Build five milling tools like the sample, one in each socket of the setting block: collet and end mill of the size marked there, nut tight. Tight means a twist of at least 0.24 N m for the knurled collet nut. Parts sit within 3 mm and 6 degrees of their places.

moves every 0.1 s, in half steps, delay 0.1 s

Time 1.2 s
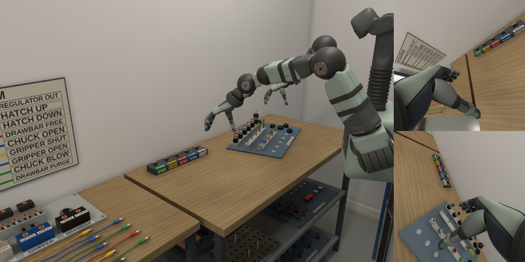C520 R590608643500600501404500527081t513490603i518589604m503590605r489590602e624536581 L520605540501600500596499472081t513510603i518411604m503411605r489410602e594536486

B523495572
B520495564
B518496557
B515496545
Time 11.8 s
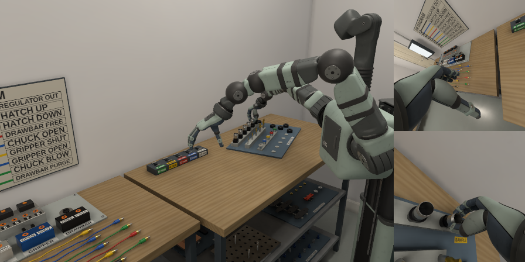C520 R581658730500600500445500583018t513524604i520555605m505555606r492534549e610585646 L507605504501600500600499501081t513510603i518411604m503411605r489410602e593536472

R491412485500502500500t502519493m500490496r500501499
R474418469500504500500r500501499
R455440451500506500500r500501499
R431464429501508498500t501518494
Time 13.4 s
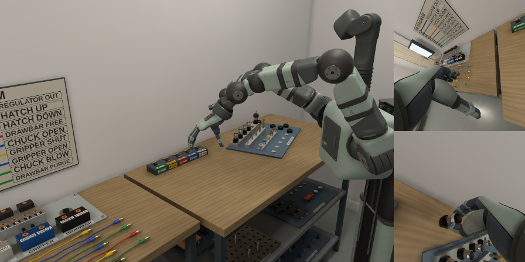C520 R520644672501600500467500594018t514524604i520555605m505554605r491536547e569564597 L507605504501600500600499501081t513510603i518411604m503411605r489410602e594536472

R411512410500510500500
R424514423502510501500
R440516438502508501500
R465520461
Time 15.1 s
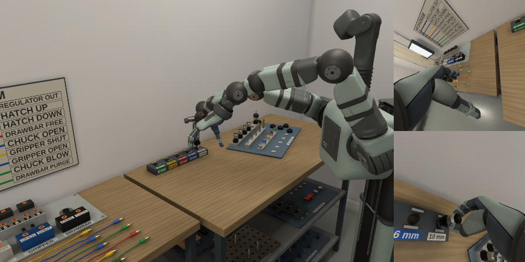C520 R496653649501600500476500597018t513524604i520555605m505554605r491536547e561578587 L507605504501600500600499501081t513510603i518411604m503411605r489410602e594536472

R504518498
R504518498
R504518498
R504514498
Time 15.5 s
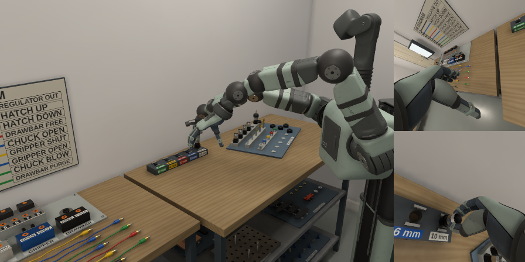C520 R497657649501600500473500596018t513524604i520555605m505554605r491536547e560580587 L507605504501600500600499501081t513510603i518411604m503411605r489410602e594536472

R504506498
hold
hold
hold
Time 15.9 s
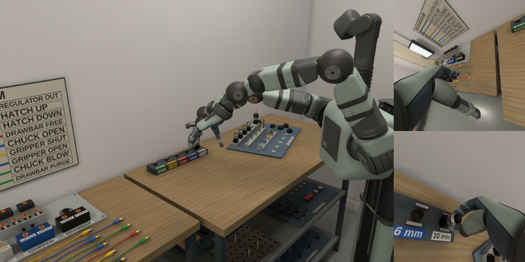C520 R497659649501600500473500596018t513524604i520555605m505554605r491536547e560581588 L507605504501600500600499501081t513510603i518411604m503411605r489410602e594536472

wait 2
R504500498t500510498i500495499m500496499
Rt500499500i500499500m500499500
Ri500501500m500501500
hold
Rt500500499i500501500m500501500
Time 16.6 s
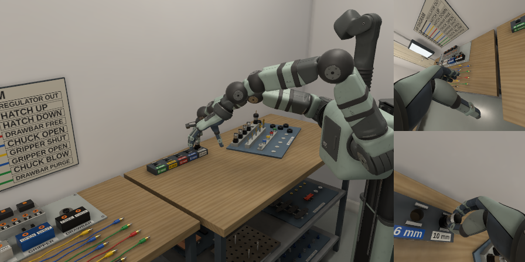C520 R497659649501600500473500596021t513522605i520556605m506555605r491536547e560581588 L507605504501600500600499501081t513510603i518411604m503411605r489410602e594536472

Rt500499500i500501500m500502500
Rt500495500i500505500m500505500
Rt500492500i500508500m500508500r500499504
Rt500494500m500507500
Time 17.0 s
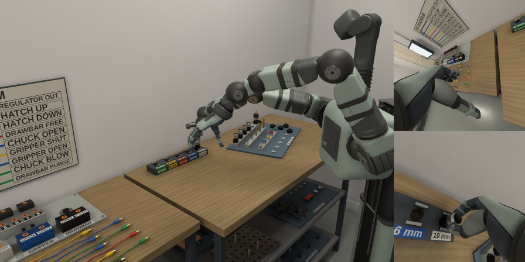C520 R497659649501600500473500596027t513519605i520560605m506558605r491536547e560581588 L507605504501600500600499501081t513510603i518411604m503411605r489410602e594536472

Ri500503500r500499504
Rr500499504
Rr500499504
Rr500499503
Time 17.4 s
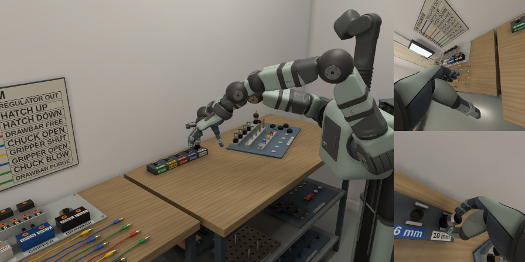C520 R497659649501600500473500596037t513515605i520564605m506564605r492534553e560581588 L507605504501600500600499501081t513510603i518411604m503411605r489410602e594536472

hold
Rr500500501
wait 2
R501476498t500497500i500503500m500504500
R504456501
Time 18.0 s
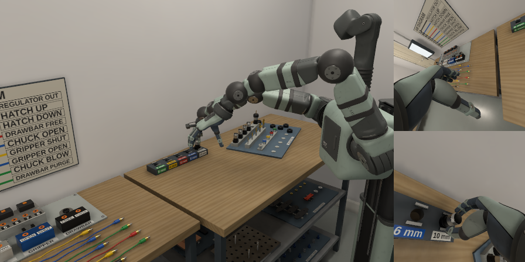C520 R497659649501600500473500596037t513514605i520564605m506564605r492534555e560581588 L507605504501600500600499501081t513510603i518411604m503411605r489410602e594536472

R516444508500494500500t500497500
R535448523500488500500
R562462548500478500500e520454514
R585484569499468502500
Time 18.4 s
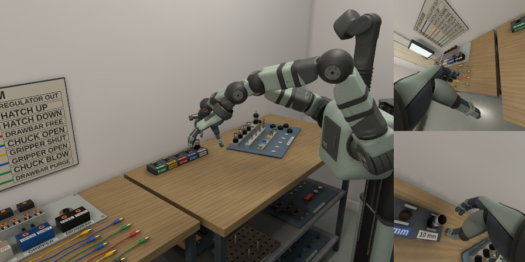C520 R501649653501600500467500594044t513511605i520567605m506568605r492534555e563573588 L507605504501600500600499501081t513510603i518411604m503411605r489410602e594536472

R601494582499462502500
R606498586500462500500
R607498587500460500500
R606498586499460502500
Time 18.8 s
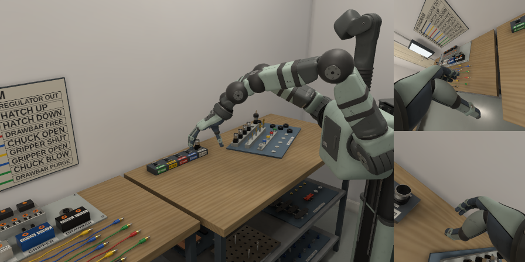C520 R521648671501600501443500582044t513511605i520567605m506568605r492534555e569564597 L507605504501600500600499501081t513510603i518411604m503411605r489410602e594536472

R606496586499460502500
R606496586500460500500
R606496589500460500500
R606496589500460500500
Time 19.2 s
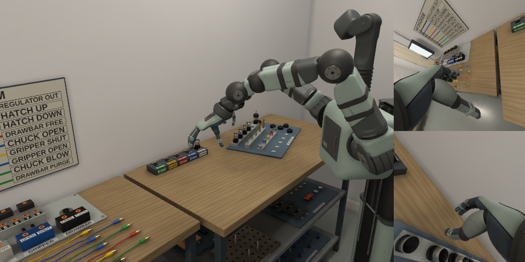C520 R543648689500600500422500562044t513511605i520567605m506568605r492534555e581563617 L507605504501600500600499501081t513510603i518411604m503411605r489410602e593536472

R606496589500460500500
R601498585500460503500
R589502572499466502500
R572508554500472500500
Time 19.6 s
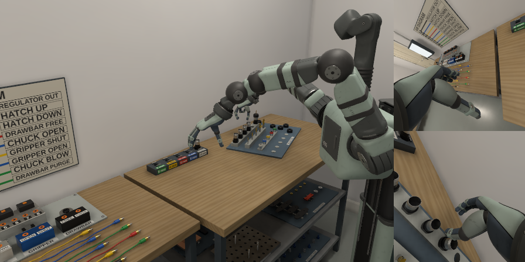C520 R564648708500600500407500538044t513511605i520567605m506568605r492534555e602573639 L507605504501600500600499501081t513510603i518411604m503411605r489410602e593536472

R546516532503484500500
R520520514502494501500
R504512501
hold
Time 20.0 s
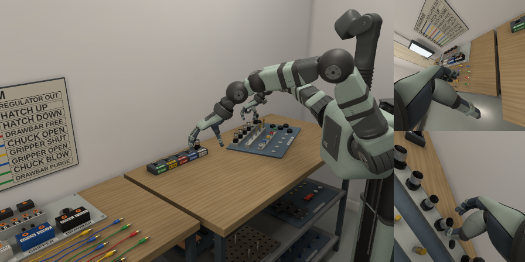C520 R572651715500600500404500528044t513511605i520567605m506568605r492534555e617588648 L507605504501600500600499501081t513510603i518411604m503411605r489410602e593536472

hold
hold
hold
hold
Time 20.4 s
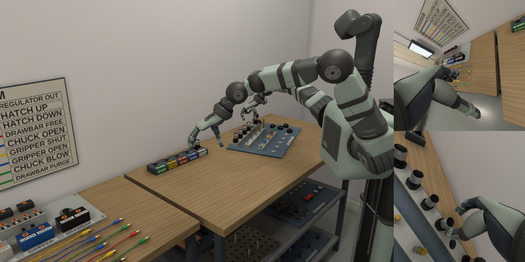C520 R572652715500600500404500528044t513511605i520567605m506568605r492534555e618589649 L507605504501600500600499501081t513510603i518411604m503411605r489410602e593536472

hold
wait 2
R505514497
R507530498
R504536498
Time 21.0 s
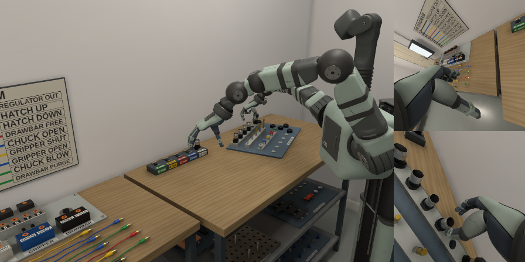C520 R572653715500600500404500528044t513511605i520567605m506568605r492534555e618590649 L507605504501600500600499501081t513510603i518411604m503411605r489410602e593536472

R503528497
R503516497
hold
hold
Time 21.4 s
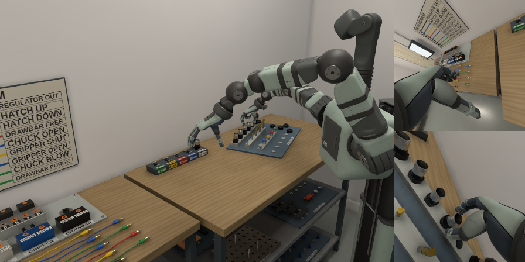C520 R573659715500600500404500528044t513511605i520567605m506568605r492534555e618593649 L507605504501600500600499501081t513510603i518411604m503411605r489410602e593536472

Rt500503500i500498500m500498500
Rt500506500i500495500m500495500
Rm500495500
Rt500505500i500495500m500495500
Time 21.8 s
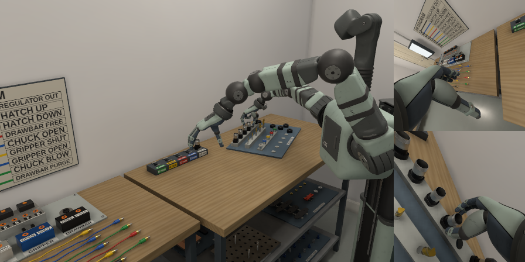C520 R573659715500600500404500528037t513515605i520564605m506565605r492534555e618593649 L507605504501600500600499501081t513510603i518411604m503411605r489410602e593536472

Rt500504500i500495500m500495500
Rt500504500i500495500m500495500
Rt500504500i500495500m500495500
Rt500504500i500495500m500495500
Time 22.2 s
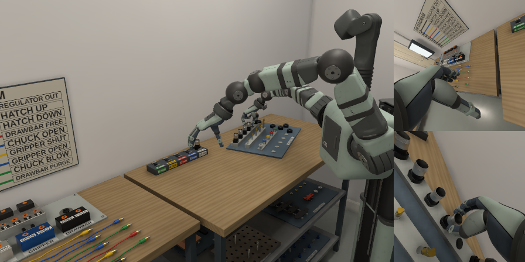C520 R573659715500600500404500528026t513520605i520558605m506559605r492534555e618593649 L507605504501600500600499501081t513510603i518411604m503411605r489410602e593536472

Rt500505500i500495500m500495500
Rt500505500i500499500m500494500
Rt500503499i500498499m500498499
Rt501511496i499494498m499495497r500500498
Rt502517494i498491497m499492496
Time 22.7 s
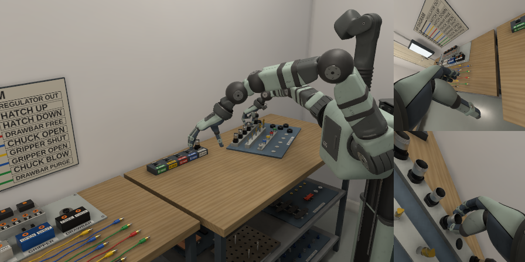C520 R573659715500600500404500528020t513522605i520555605m506555606r492534555e618593649 L507605504501600500600499501081t513510603i518411604m503411605r489410602e593536472

Rt501513496i499493498m500493497r500500497
Rt501513496i499493498
Rr500500498
Rt501514496i499492498r500500498
Rm499493497r500500498
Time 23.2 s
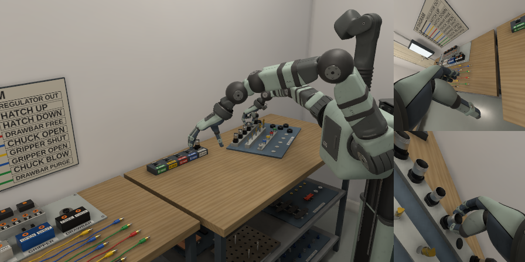C520 R573659715500600500404500528018t513524604i520554605m506554605r492534551e618593649 L507605504501600500600499501081t513510603i518411604m503411605r489410602e593536472

Rt501515496r500500498
Rm499492497r500500498
Rr500501498
R502496494t501516495m500492497r500501498
R502494494i498492498
Rt501517495r500501499
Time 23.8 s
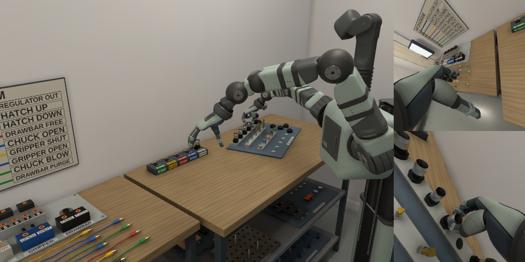C520 R573659715500600500404500528017t513524604i521554605m505554605r492535548e618593649 L507605504501600500600499501081t513510603i518411604m503411605r489410602e593536472

Ri498491497
R504496495t501517494r500501499
Rt501518494m500491497
R504486495
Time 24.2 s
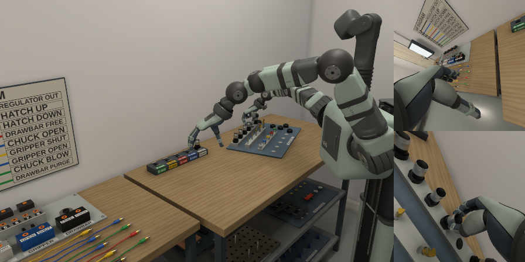C520 R573659715500600500404500528017t513524604i520554605m505554605r492536547e618593649 L507605504501600500600499501081t513510603i518411604m503411605r489410602e593536472

R504468495t502518494i499490497m500491496
R501444493
R498422490
R487416481
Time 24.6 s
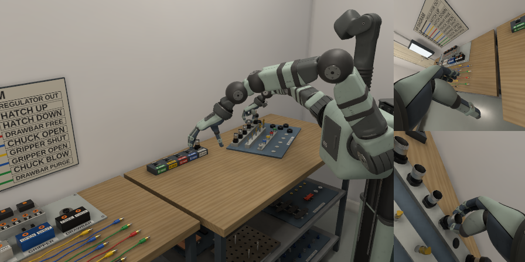C520 R573654715500600500404500528017t512524604i521553605m505554605r492536547e618590649 L507605504501600500600499501081t513510603i518411604m503411605r489410602e593536472

R471426469500502500500
R449448448500506500500e434416457
R429472429501508498500e410416440
R413488417501510498500
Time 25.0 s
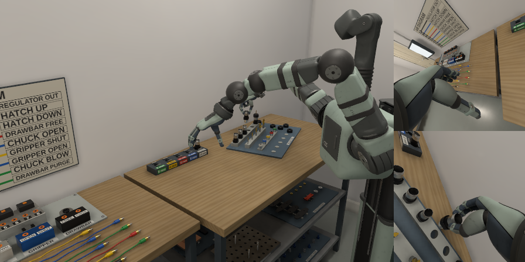C520 R566640709500600500405500530017t512524604i521553605m505554605r492536547e610576644 L507605504501600500600499501081t513510603i518411604m503411605r489410602e593536472

R407496412500510500500
R408496413500510500500
R409496416500510500500
R407496414500510500500
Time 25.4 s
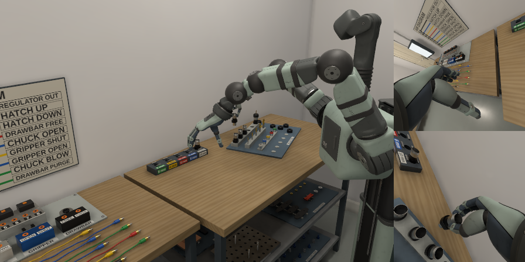C520 R547639692500600501407500537017t512524604i521553605m505554605r492536547e591564627 L507605504501600500600499501081t513510603i518411604m503411605r489410602e593536472

R407496414500510500500
R406496413500510500500
R406498413500510500500
R407496414500510500500
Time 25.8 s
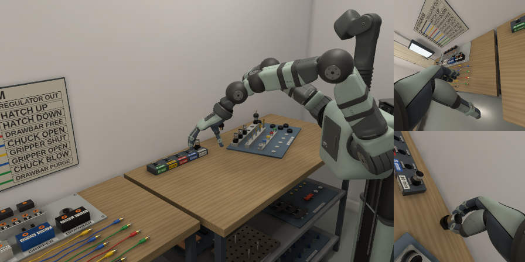C520 R527639675500600501410500544017t512524604i521553605m505554605r492536547e579561611 L507605504501600500600499501081t513510603i518411604m503411605r489410602e593536472

R407494414500510500500
R407496414500510500500
R404496415500508500500
R409500418502508501500
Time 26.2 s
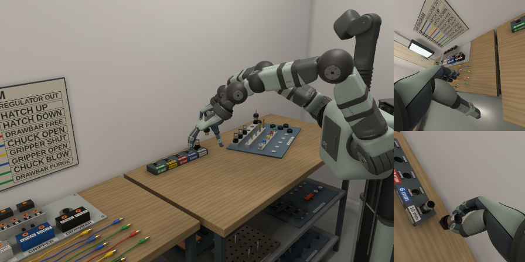C520 R506639657501600500413500550017t512524604i521553605m505554605r492536547e571562598 L507605504501600500600499501081t513510603i518411604m503411605r489410602e594536472

R417508425502508501500
R432524437502508501500
R453546454500506500500
R473554473500504500500
